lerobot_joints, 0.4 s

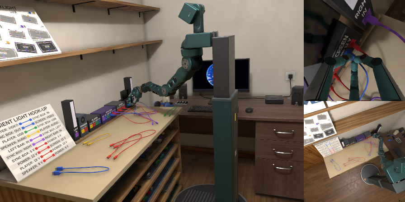R joints 31 47 50 57 -41 119, 724 -270 883, 56 2 -83, -83 -6 -56, 5, tips 0 -16 154, 7 4 148, -7 4 148. Torso joints 613. Base. Camera -418 1508 1426, 45 -86 -25, -89 -45 -9
{"j1.pos": 31.3, "j2.pos": 46.7, "j3.pos": 49.5, "j4.pos": 56.7, "j5.pos": -40.7, "j6.pos": 119.3, "grip.pos": 3, "thumb_x.pos": 0.0, "thumb_y.pos": -15.7, "thumb_z.pos": 153.7, "index_x.pos": 6.6, "index_y.pos": 3.8, "index_z.pos": 148.4, "middle_x.pos": -7.3, "middle_y.pos": 4.2, "middle_z.pos": 148.2, "t1.pos": 613.2, "forward.pos": 0.0, "left.pos": 0.0, "turn_left.pos": 0.0}

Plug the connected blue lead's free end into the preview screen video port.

{"j1.pos": 31.2, "j2.pos": 47.2, "j3.pos": 48.2, "j4.pos": 57.2, "j5.pos": -40.3, "j6.pos": 118.5, "grip.pos": 17, "thumb_x.pos": 0.0, "thumb_y.pos": -21.8, "thumb_z.pos": 151.6, "index_x.pos": 21.6, "index_y.pos": 12.3, "index_z.pos": 153.4, "middle_x.pos": -21.3, "middle_y.pos": 12.2, "middle_z.pos": 153.3, "t1.pos": 613.0, "forward.pos": -0.2, "left.pos": 0.0, "turn_left.pos": 0.0}
